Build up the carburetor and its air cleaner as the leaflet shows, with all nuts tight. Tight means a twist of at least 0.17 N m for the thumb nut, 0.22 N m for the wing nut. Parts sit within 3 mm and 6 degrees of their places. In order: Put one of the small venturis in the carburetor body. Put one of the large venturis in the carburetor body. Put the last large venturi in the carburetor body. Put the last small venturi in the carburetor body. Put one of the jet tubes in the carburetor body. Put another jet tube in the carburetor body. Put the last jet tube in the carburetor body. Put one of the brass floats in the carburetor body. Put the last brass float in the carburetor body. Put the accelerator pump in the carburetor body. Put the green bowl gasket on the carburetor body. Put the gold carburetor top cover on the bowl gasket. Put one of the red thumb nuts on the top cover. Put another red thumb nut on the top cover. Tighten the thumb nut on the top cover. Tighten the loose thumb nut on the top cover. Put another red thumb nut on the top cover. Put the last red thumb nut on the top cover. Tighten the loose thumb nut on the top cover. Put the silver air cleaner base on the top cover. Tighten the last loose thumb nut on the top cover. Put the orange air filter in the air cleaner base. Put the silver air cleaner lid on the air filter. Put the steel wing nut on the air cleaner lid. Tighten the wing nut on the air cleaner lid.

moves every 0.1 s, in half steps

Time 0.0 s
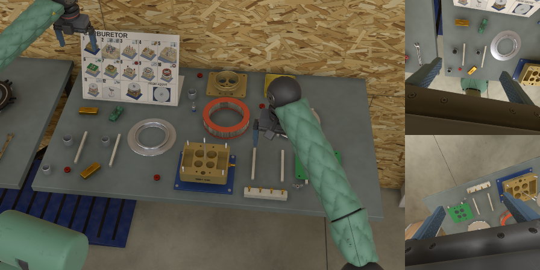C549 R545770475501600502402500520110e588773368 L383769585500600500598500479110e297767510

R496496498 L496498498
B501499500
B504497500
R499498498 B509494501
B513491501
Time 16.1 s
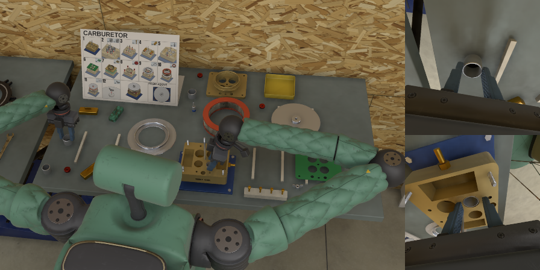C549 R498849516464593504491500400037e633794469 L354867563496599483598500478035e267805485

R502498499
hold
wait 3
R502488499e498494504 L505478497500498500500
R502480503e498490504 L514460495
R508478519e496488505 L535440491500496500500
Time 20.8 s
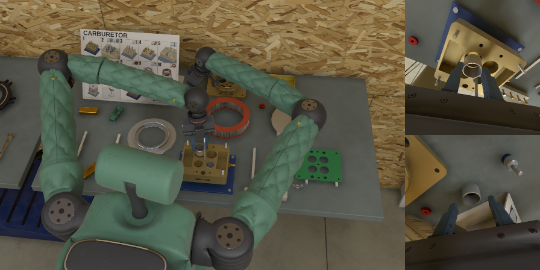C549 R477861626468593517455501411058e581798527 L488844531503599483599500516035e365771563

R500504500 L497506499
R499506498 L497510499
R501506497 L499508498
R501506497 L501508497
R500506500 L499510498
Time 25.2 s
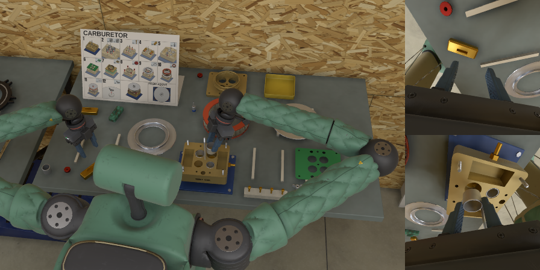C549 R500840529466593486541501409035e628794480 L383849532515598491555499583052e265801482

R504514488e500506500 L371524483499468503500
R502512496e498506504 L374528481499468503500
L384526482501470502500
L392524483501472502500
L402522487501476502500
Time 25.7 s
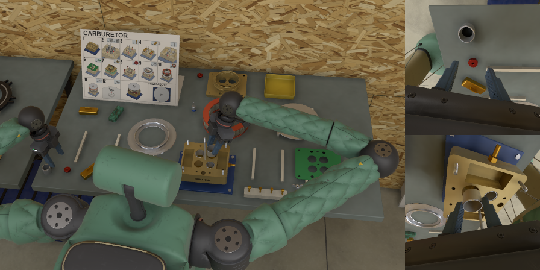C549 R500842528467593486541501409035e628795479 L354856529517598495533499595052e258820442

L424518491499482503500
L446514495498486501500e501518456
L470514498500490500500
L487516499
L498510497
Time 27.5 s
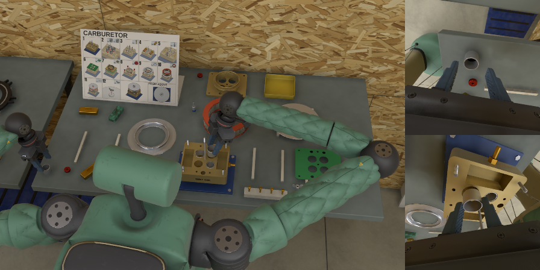C549 R501842528467593486541501409035e628795479 L342862528517599497521500598052e258824429

R499504498500498500500 L502506496
R498504501 L501506494
R500506500 L501504494
R500508500 L499504496
R502508499 L501506497
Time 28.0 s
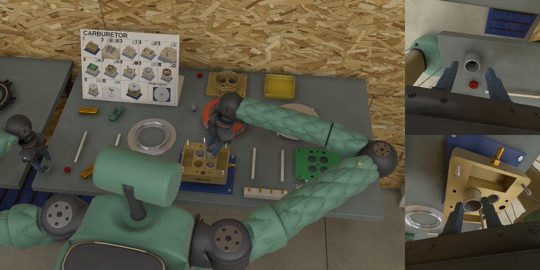C549 R500844529467593485542501409035e628796480 L342864527517599497522500598052e258824428

R502508499 L501506497
R500512500 L502506499
R500508500 L500506500
R500506500 L501504497
R500506500 L501502497
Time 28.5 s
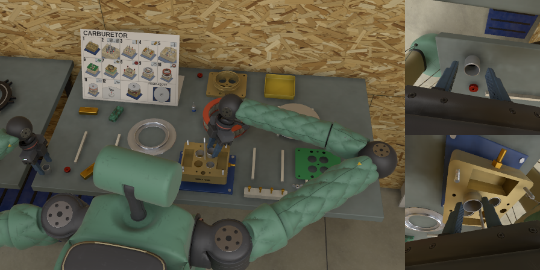C549 R500847529467593485542500409035e628797480 L342866527517599497521500598052e258824428

R500508500
R502508499
R502506499
hold
hold
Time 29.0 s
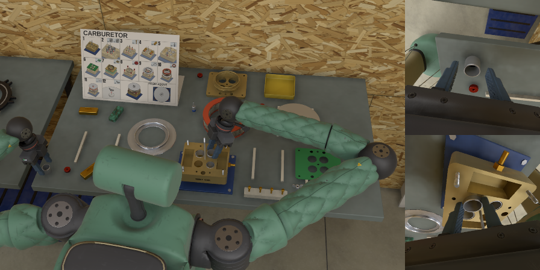C549 R500849529467593485542500409035e628799480 L342867527517599497521500598052e258824427

R499498498501500502514 L501496497500500500460
R499498498501500502508 L501496497500500500460
L502496499500500500460
L502496499500500500471
hold
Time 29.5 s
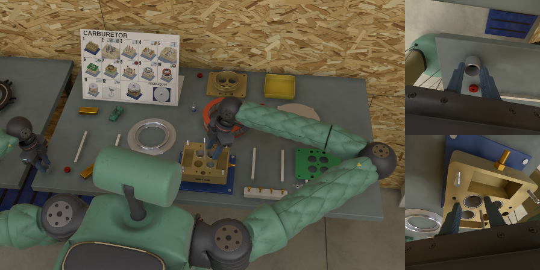C549 R500849529467593485542501409043e628799480 L341867527517598496521500598029e258824428

hold
R502488496 L504478495500498500500e501504512
R504478495 L511458495e500500522
R517476489 L539438500500496500500e495490547
R534482479 L571430505500494500500e494472581
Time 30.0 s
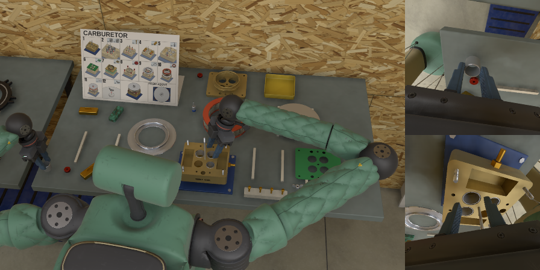C549 R501846528466593485542501409043e629798478 L345860527517598497520500598029e258824431

R565486464501498497500 L602432511500492500500e497456613
R590488447502494496500 L617444516500492500500e504442635
R605486437504492492500 L623450518500490500500e513434648
R608488432504490492485 L624456520500490500500
R613496431503490491500 L623460521499490498500
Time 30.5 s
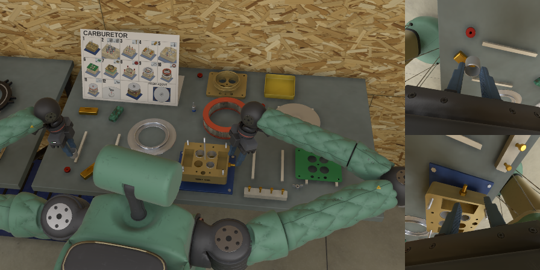C549 R523843515471595486547502412035e641798452 L374845532516599498512500599029e260810464

R612506434503490491500e536514367 L620466521501492497500
R612518441503490491500e529514367 L625474517501492497500
R612526451503490491500 L630482511502492499500
R606530460503492493500 L636492502500490500500
R595530465502496496500 L640498493500490500500e597428652
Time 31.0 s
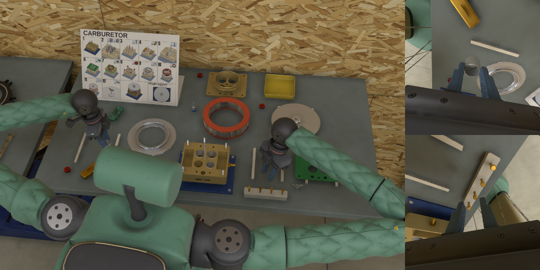C549 R552848501479597487554501416028e647803417 L407840535516599499503500600029e276790502

R573528472501498497500 L631500484501492497500e600432630
R552524477 L624496479501492497500
R528520484 L627492477501490497500
R512516492502500499500 L630490475501490497500e636442613
L636492469502492499500e649440610
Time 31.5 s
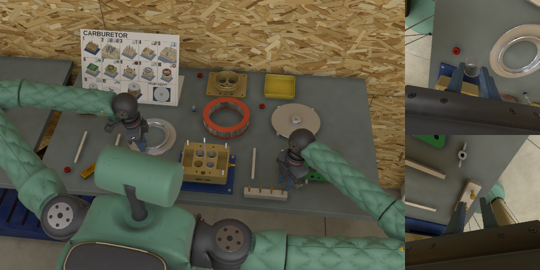C549 R564855496480597488555501416028e647806402 L442839530517599501495500600029e307773534

R499502498 L632496467502492499500e651448596
L631500465499492498500e656458585
R496496498 L623500468499492498500e649466571
L610502474501492497500e639480556
L595506480501492497500e620486542
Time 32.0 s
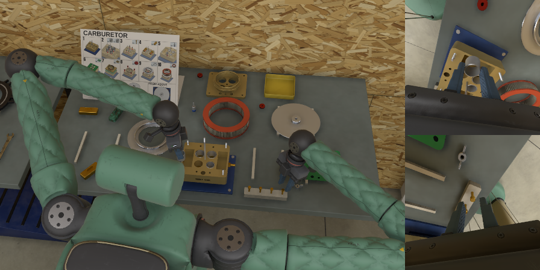C549 R565856496480597488555501416028e647806402 L472840522516599502488500599029e346761554

L574506484501494497500
L551506490
L525510495502498499500
L509514499
L500508500
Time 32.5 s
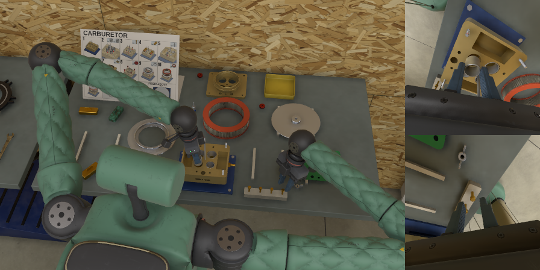C549 R564856496480597488555501416028e647806402 L487843519517599503484499599029e361760558

hold
L499498498
hold
hold
hold
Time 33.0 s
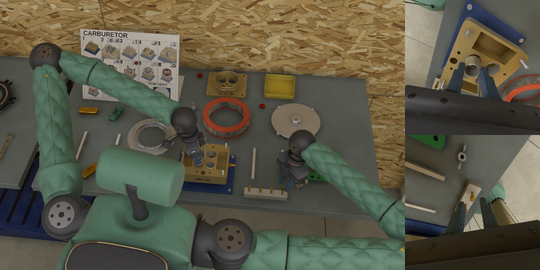C549 R565856496480597488555501416028e647806402 L488844519517599503484499599029e362760559

R496496498 L494498499
R494496499 L492498498
L494498499
hold
hold
hold
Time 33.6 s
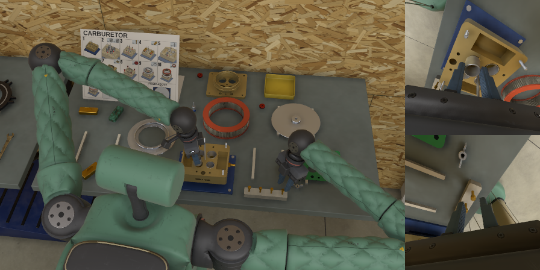C549 R564856496480597488555501416028e647806402 L487844519517599503484499599029e361760558

R497498499
R496504498 L500500500
R496508498 L501502502
R498510497 L501504502499500498500
R499508498 L501504502
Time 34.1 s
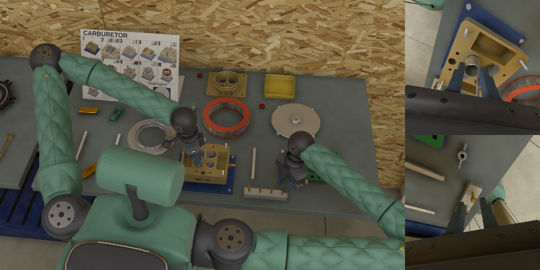C549 R564858496480597488555501416028e647807402 L488845520517598503484500599029e362761559

R499508498 L500506500
R499508498 L500506500
R498508497 L499508498
R498508497 L499510498
R498508497 L499510498
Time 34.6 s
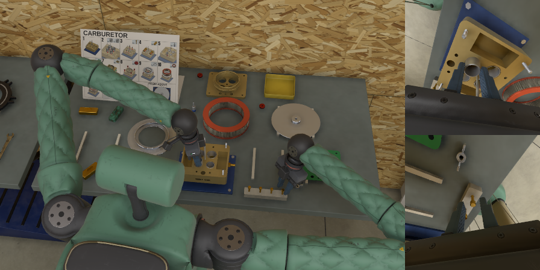C549 R564861496480597488555501416028e647807402 L488847520517598503484500599029e362763560

R498506497 L500508500
L500506500500500500500
L500508500
L500510500
L500508500e507504503
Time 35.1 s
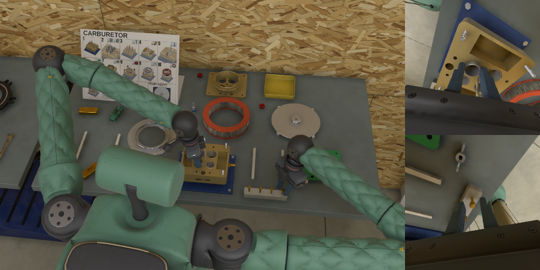C549 R564861495480597488555501416028e647807402 L488850520517599502484500599029e363764560

hold
hold
R499496498500500500472 L500498500502500499514
L500498500502500499508
hold
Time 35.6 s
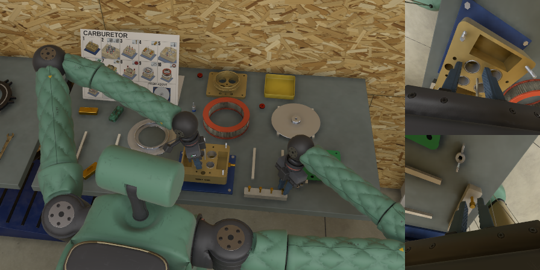C549 R564861495480597488555501416020e647807401 L488850520517599503484500599039e363764560

hold
hold
hold
hold
hold
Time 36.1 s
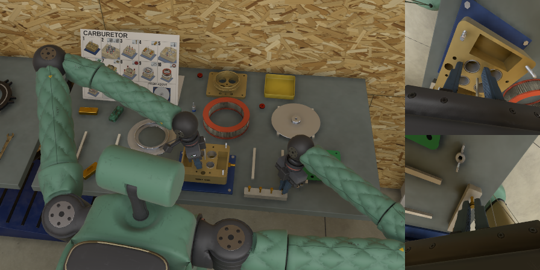C549 R564861495480597488555501416010e647807401 L488850520517598503484500599037e363764560

R497482499 L497488499
R493464500 L494480502
R478446503 L481478511
R460438508500498500500 L462484523
R432436514499490498500 L434486545
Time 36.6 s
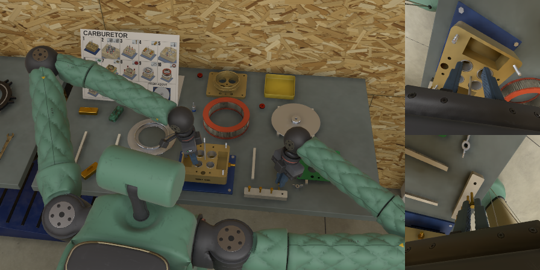C549 R559851497480597488556501417010e647806406 L483847524517598503484500599037e357763558

R410436520500478500500e496470619 L410484560e388520467
R392436522500458500500e487460649 L391480574e371522452
R388436520500442500500e476456661 L386478577e368526444
R390442516500434500500e464460664 L383486574499502503500e376534441
R396450514498434501500e454462657 L387500569499506506500e394540446
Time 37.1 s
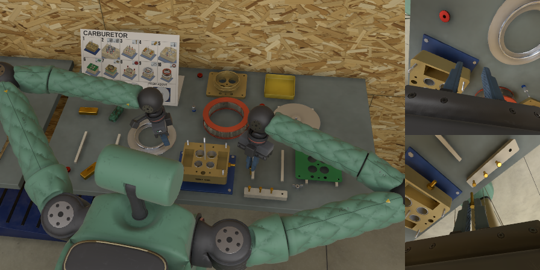C549 R533835503488597481586500449010e643796443 L456843543517599502486500599037e324769546

R394458514498434501500e442462662 L388512573499510510500e410540449
R385466515500434500500e427464667 L384518578499514513493e423536453
R389490514500438500500e421480655 L386520577500516514500e435534457
R397510516500444500500e420496638 L386520574500516514500e442532460
R421526512499454503500e433510608 L389520572500518514500e453530462
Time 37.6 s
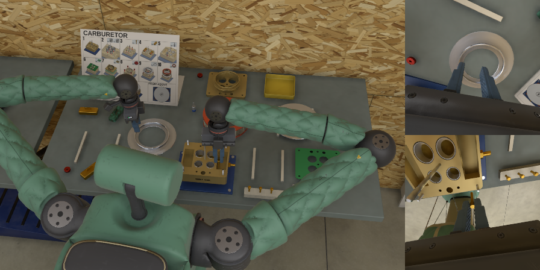C549 R505832509501597477600499503010e625788483 L426849563506600499498501600030e302779532

R446530510501464502500 L394518571502516513500e458524466
R472532505501476502500 L395518573502512511500e460528466
R487526499 L397516576503508508500e463524467
L394516576e466528467
R501504497 L393516574e469526468
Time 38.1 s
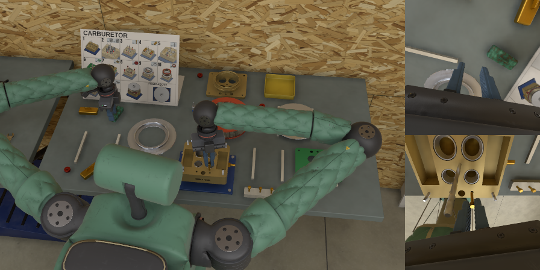C549 R499839511504597477599500517010e618791494 L401854581500600500507500600030e290785521

R502498499500500500500 L395516573e475524473
L399516573e482518481
L409514569
L422512562
L437510550
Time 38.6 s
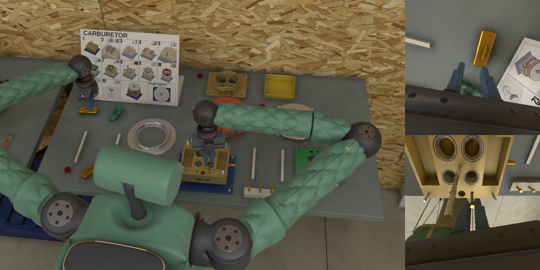C549 R499839511504597477599500517010e618791494 L374859601500600500507500600030e283791514

R502498496 L455506533
L472508519
L488508508
hold
L502498499
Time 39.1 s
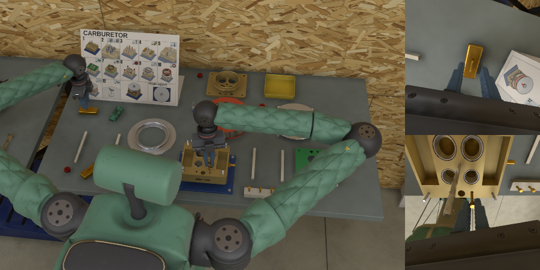C549 R499839511504597477599500517010e618791494 L369861606500600500507500600030e283792513

hold
hold
L501496497
hold
R505498497 L505496497
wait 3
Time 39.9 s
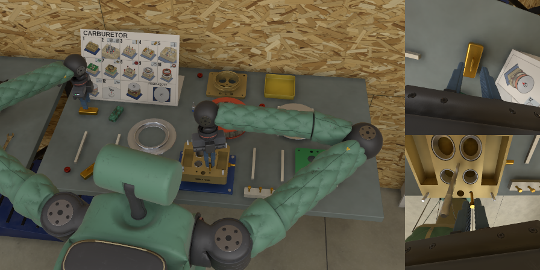C549 R500839510504597477599500517010e618791493 L369861605500600500507500600030e283792513

L501496497
R501500497
R501504497
R499504496
R499504496
R499506496
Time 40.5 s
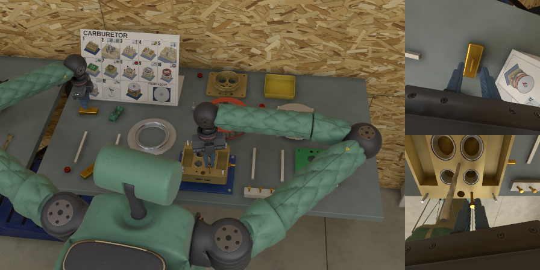C549 R500840510504597477599500517010e618791494 L369861605500600500507500600030e283792513

R501510497
R501510497
R501512497
R499516496
R502498499
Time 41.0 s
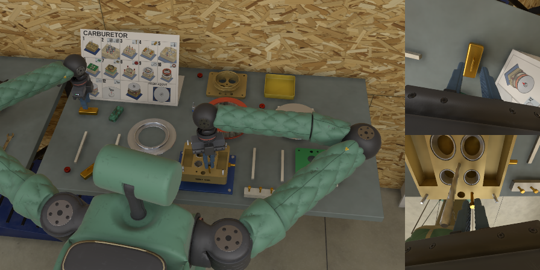C549 R499841510504597477599500517010e618792494 L369861605500600500507500600030e283792513

hold
hold
R501498494
hold
hold
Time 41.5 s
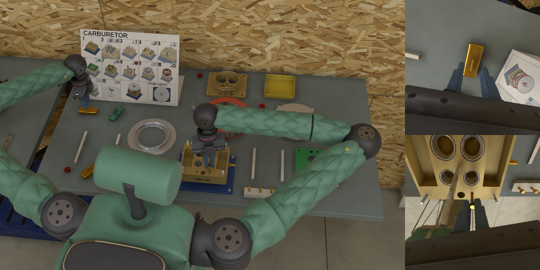C549 R499841510504597477599500517010e618793494 L369861605500600500507500600030e283792513

hold
R501496497
R501492497
R501492497498498501500
R501494494497498502500
R501500494
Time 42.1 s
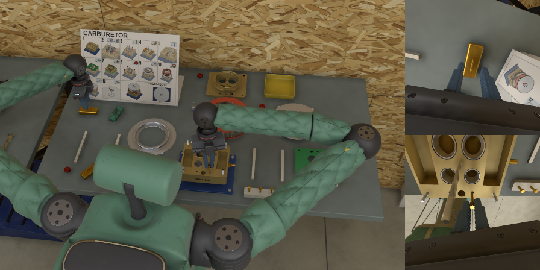C549 R499840510503597476598501518010e618793494 L369861605500600500507500600030e283792513

R501506497
R502508499
R503508498
R503510498
R501514497
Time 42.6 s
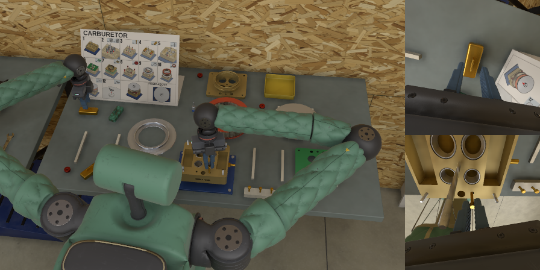C549 R499841510503597475598502518010e618793494 L369861605500600500507500600030e283792513

R501518497
R502498499
hold
hold
hold
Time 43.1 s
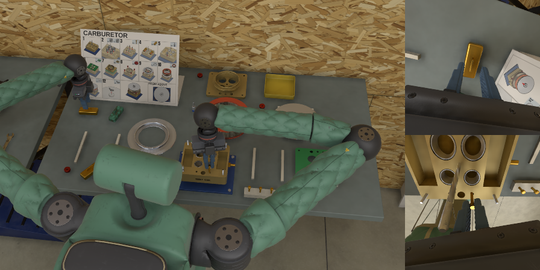C549 R499842510503597475598502518010e618794494 L369862605500600500507500600030e283793513

hold
hold
R501498497
R501502497
hold
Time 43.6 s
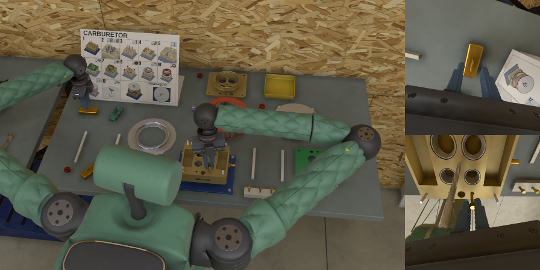C549 R499842510503597475598501518010e618794494 L369861605500600500507500600030e283792513

R502504496
hold
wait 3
R503502498
R502502496
R501504494
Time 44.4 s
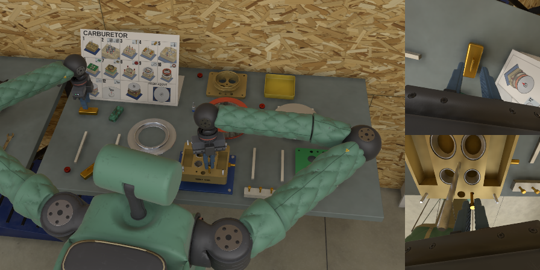C549 R499842510503597476598502518010e618794494 L369861605500600500507500600030e283792513

R499504496
R499502498
hold
hold
R503504501
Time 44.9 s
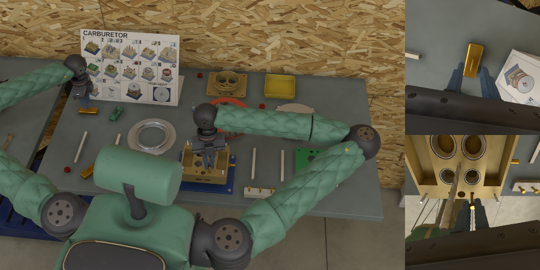C549 R499842510503597475598501518010e618794494 L369861605500600500507500600030e283792513

hold
R503502498
R505502497
R506502494
hold
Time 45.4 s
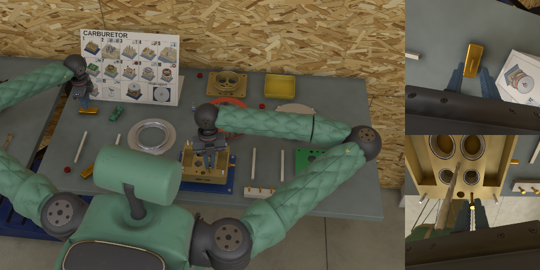C549 R500842509503597475598502518010e619794493 L369862605500600500507500600030e283792513

R501502494
R499500496
R501502497
R501504497
R501504497
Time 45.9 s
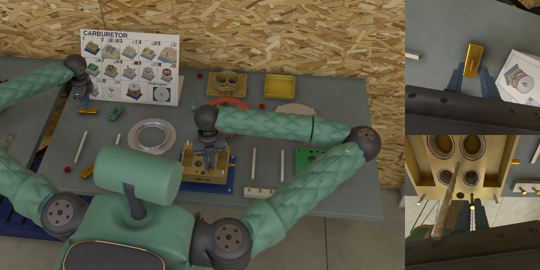C549 R500843509503597476598501518010e619795494 L369861605500600500507500600030e283792513

R501506497
R501508497
R501508497
R501508497
R502508499500500500500
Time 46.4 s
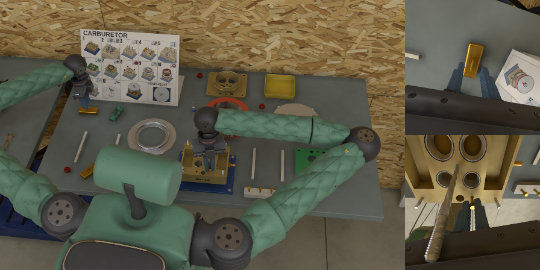C549 R500845509503597476598501518010e618796494 L369861605500600500507500600030e283792513

R502506499
R501506497
R502506496502500499500
R501508497
R501508497
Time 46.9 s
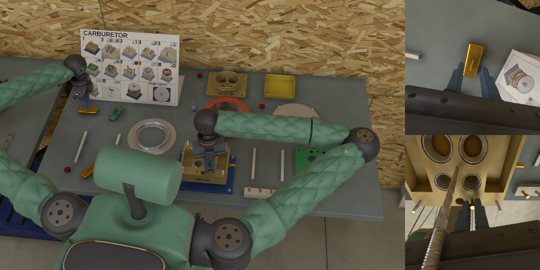C549 R500848509504597476598500518010e618797494 L369861605500600500507500600030e283792513

R501508497
R503508498
R503508498
R502508496
R501506497
R501508497
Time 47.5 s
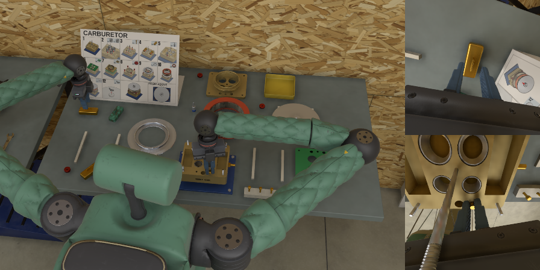C549 R500849510504597476598500518010e619799494 L369861605500600500507500600030e283792513

R501510497
hold
R501508497
R503508498
hold
R502498499
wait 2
L501496497
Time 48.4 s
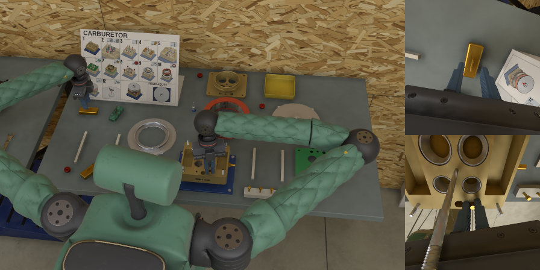C549 R500849510504597476598501518010e618799494 L369861605500600500507500600030e283792513

hold
R501498497500500500514
R501498497500500500509
hold
hold
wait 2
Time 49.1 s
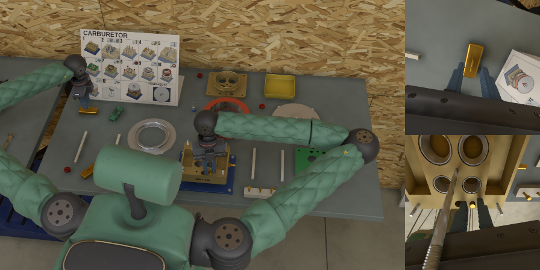C549 R500849510504597476598500518019e618799494 L369862605500600500507500600030e283792513

R502486496
R507472496
R522464493
R542462491501504502500
R569458487501524502500
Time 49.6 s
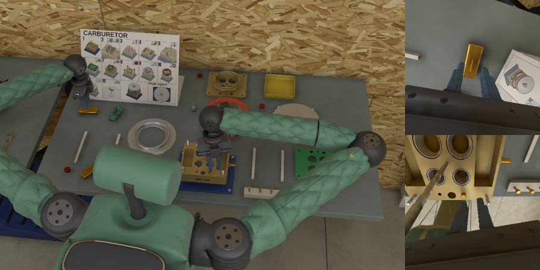C549 R506842508503597476599501515019e622796489 L369862605500600500507500600030e283792513

R590456487502548499500e571488387
R609470487502562499500e578498358
R616492487500568500510e572514345
R621518486500572500500e565530336
R619536483502574499500e551536336
